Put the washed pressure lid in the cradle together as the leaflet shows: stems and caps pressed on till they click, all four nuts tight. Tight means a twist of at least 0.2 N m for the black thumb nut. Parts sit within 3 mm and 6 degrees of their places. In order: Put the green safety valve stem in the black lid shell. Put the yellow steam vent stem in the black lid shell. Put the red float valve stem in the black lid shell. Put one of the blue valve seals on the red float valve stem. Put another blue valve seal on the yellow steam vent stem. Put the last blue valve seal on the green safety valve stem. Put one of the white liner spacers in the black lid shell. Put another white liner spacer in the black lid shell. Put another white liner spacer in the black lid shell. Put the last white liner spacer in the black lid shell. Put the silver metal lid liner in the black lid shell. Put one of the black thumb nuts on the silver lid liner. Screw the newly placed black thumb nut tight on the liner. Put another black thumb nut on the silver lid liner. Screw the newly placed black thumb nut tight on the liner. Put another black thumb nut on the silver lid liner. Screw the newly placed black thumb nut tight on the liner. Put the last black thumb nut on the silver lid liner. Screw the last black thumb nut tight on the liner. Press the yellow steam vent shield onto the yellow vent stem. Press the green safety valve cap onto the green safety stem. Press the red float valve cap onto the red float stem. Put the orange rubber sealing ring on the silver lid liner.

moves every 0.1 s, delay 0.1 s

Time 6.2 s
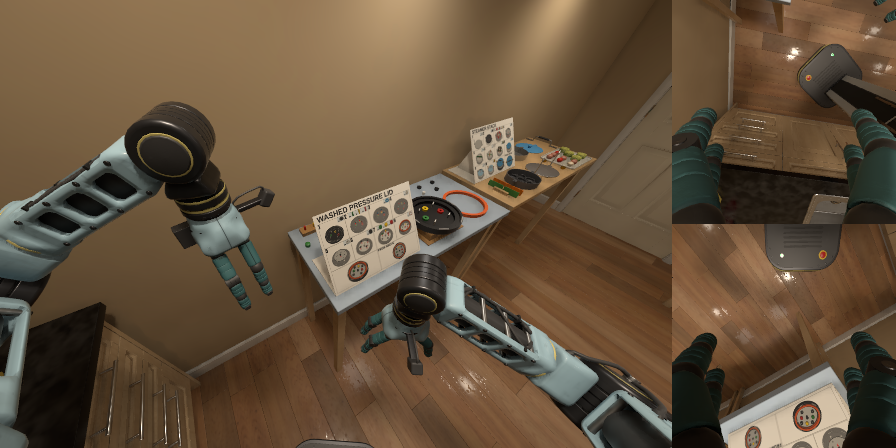C543 R528626296500600500400500506112t519434631i519566631m481566631r481434631e591600263 L454577308501600500565499424112t519566631i519434631m481434631r481566631e389556286 E503542

B518476504
L505499501 B523469504
B528464505
B532459505
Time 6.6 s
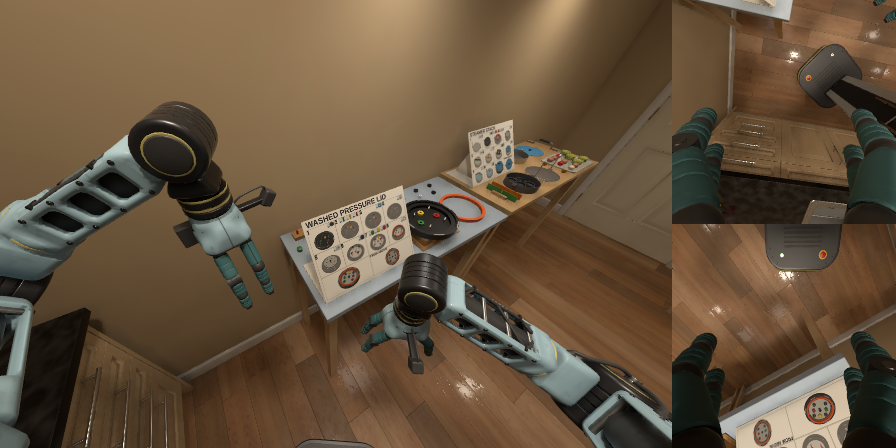C543 R528626296500600500400500506112t519434631i519566631m481566631r481434631e590599262 L454577308501600500565499424112t519566631i519434631m481434631r481566631e388556285 E503542

B535454506
B538450507
B540448507
B541446507
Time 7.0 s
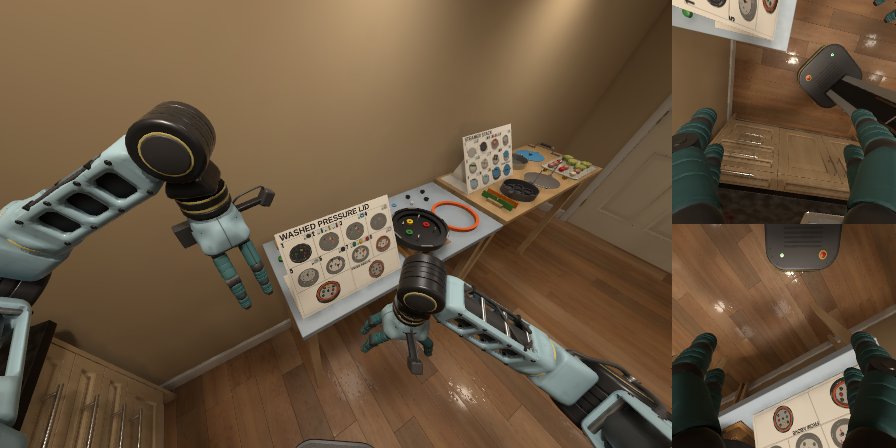C543 R528626296500600500400500506112t519434631i519566631m481566631r481434631e589600261 L454577308501600500565499424112t519566631i519434631m481434631r481566631e386556284 E503542

B542445508
B542445508
B541446507
B540448507
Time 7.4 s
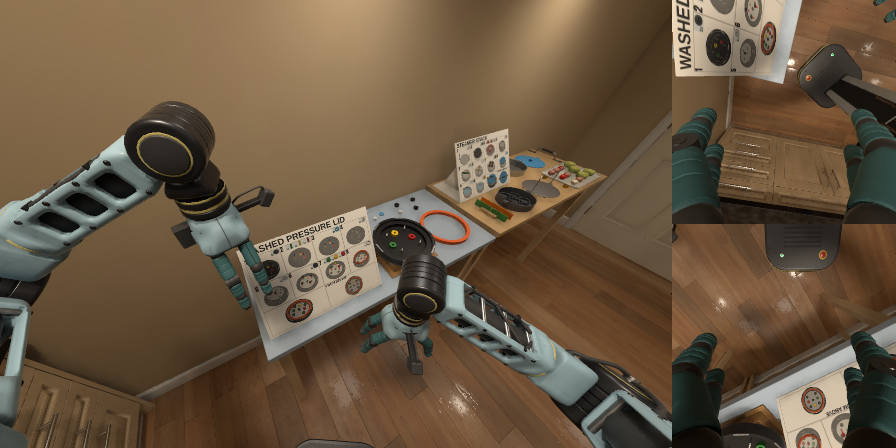C543 R527626295500600500400500506112t519434631i519566631m481566631r481434631e587599261 L453577308501600500565499424112t519566631i519434631m481434631r481566631e385556284 E503542

B538451507
B535455506
B531460505
B527465505
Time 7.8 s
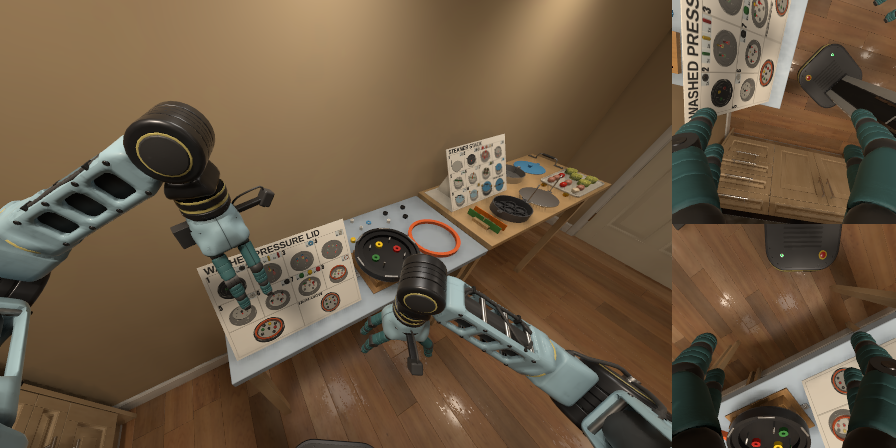C543 R527626295500600500400500506112t519434631i519566631m481566631r481434631e590599263 L453577308500600500565500424112t519566631i519434631m481434631r481566631e388556285 E503542

B522470504
B518476503
B513484502
B507491502
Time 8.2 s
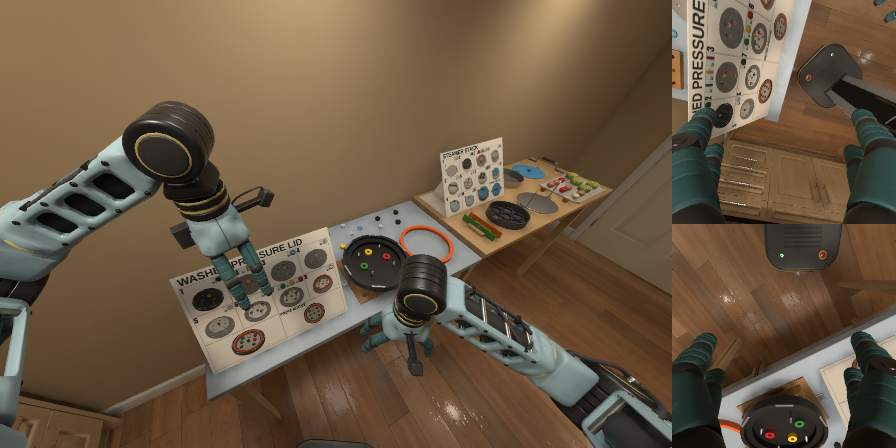C543 R527626295500600500400500506112t519434631i519566631m481566631r481434631e589599262 L453577307500600500565500424112t519566631i519434631m481434631r481566631e387556284 E503542

B503496502
B505495505
B512490512
B520484519
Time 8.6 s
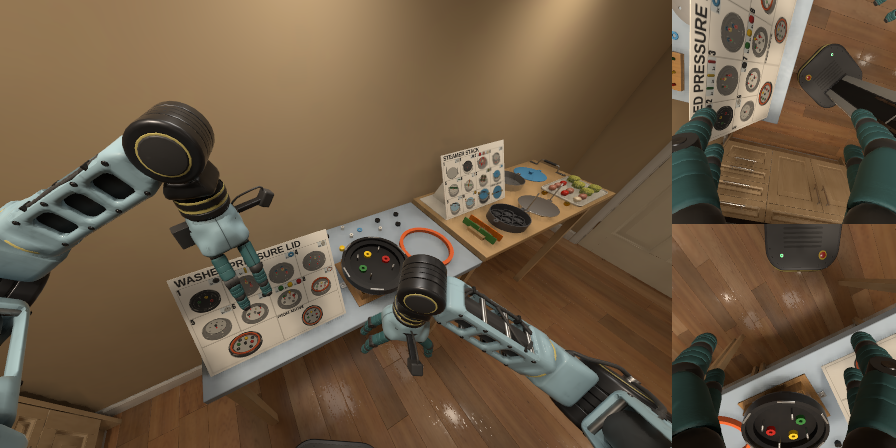C543 R528626296500600500400500506112t519434631i519566631m481566631r481434631e592600263 L454577308501600500565500424112t519566631i519434631m481434631r481566631e389556286 E503542

B528478526
B534473531
B540468537
B544465542
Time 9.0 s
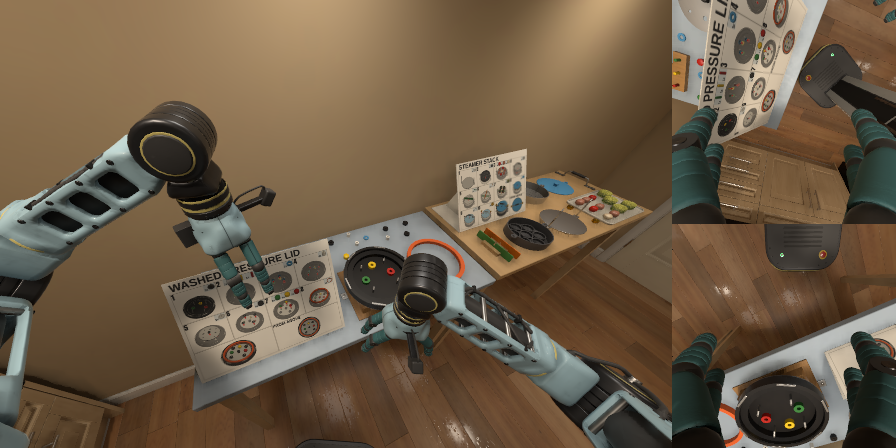C543 R528626296500600500400500506112t519434631i519566631m481566631r481434631e591599264 L454577308501600500565499424112t519566631i519434631m481434631r481566631e389556287 E503542

B548462545
B551460548
B554459550
B555459550
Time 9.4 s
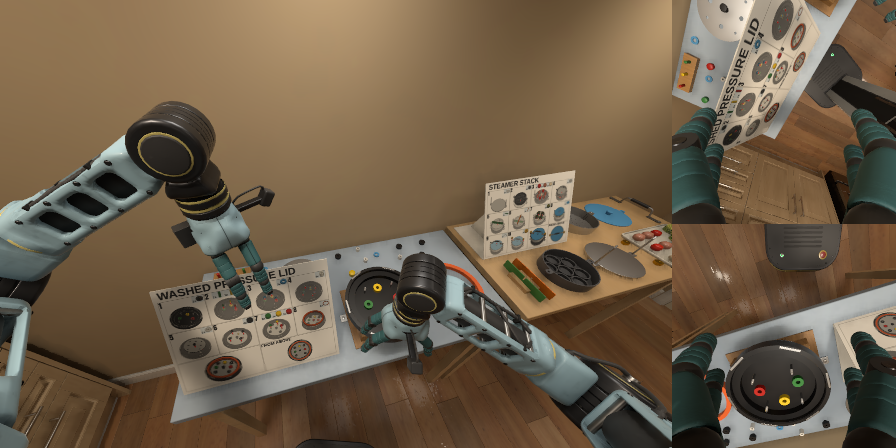C543 R527626296500600500400500506112t519434631i519566631m481566631r481434631e591600264 L454577308501600500565499424112t519566631i519434631m481434631r481566631e389556286 E503542

B554459549
B552460548
B549462546
B545465543
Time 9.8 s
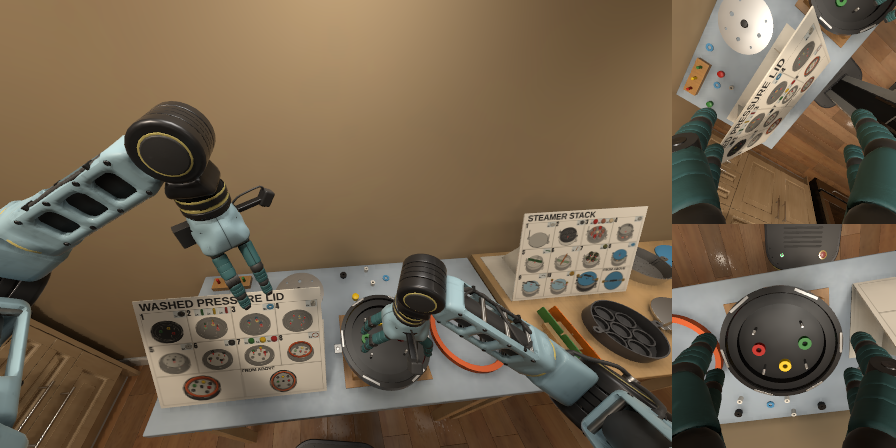C543 R527626295500600500400500506112t519434631i519566631m481566631r481434631e590599263 L453577308501600500565499424112t519566631i519434631m481434631r481566631e388556285 E503542

B540468538
B535472533
B529477527
B522482520
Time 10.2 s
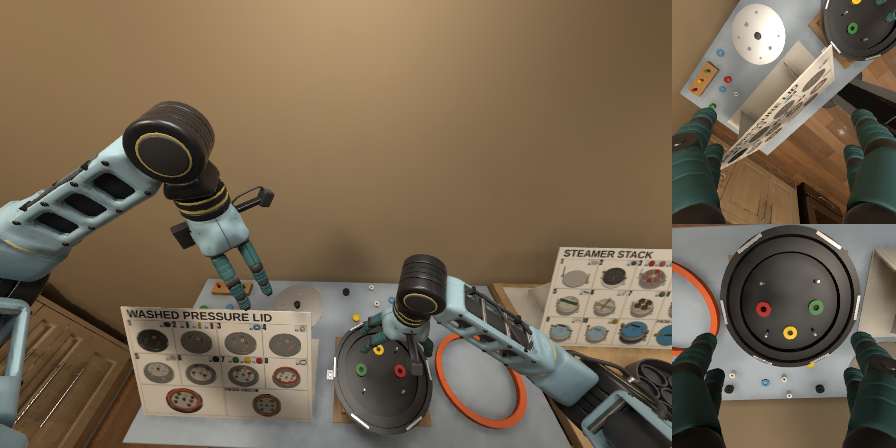C543 R527626295500600500400500506112t519434631i519566631m481566631r481434631e590599262 L453577307501600500565499424112t519566631i519434631m481434631r481566631e388556285 E503542

B514488513
B507495507
hold
hold
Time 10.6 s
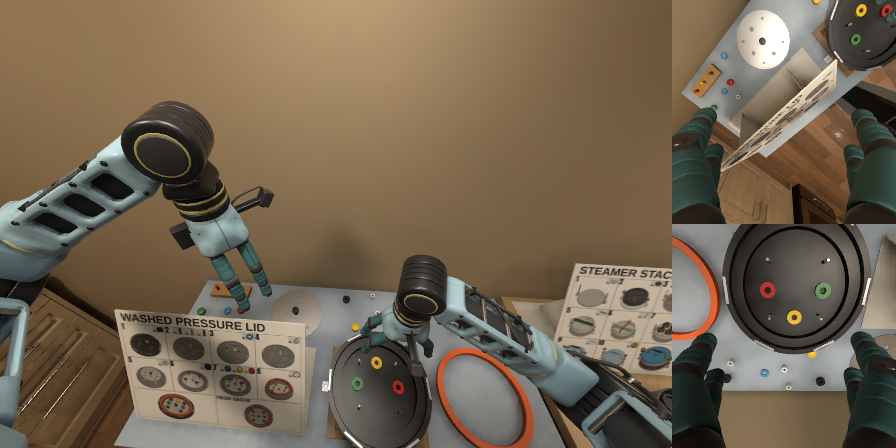C543 R527626295500600500400500506112t519434631i519566631m481566631r481434631e590599262 L453577307500600500565500424112t519566631i519434631m481434631r481566631e387556284 E503542

hold
hold
hold
hold
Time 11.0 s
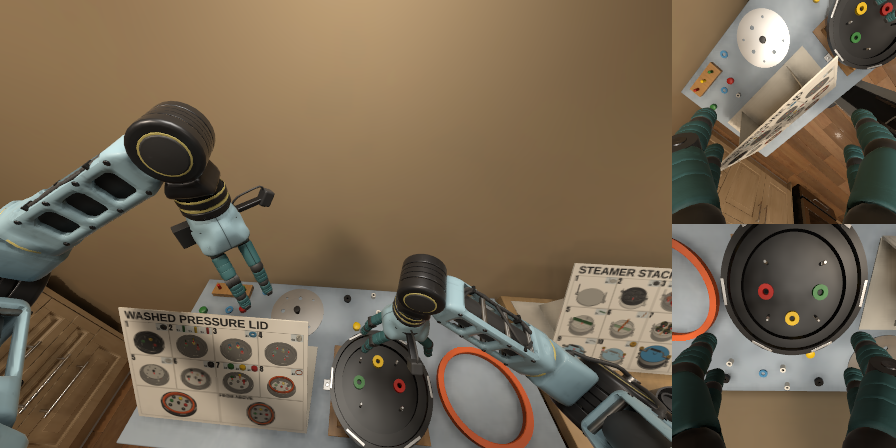C543 R527626296500600500400500506112t519434631i519566631m481566631r481434631e591600263 L454577308501600500565499424112t519566631i519434631m481434631r481566631e389556286 E503542

hold
hold
hold
hold
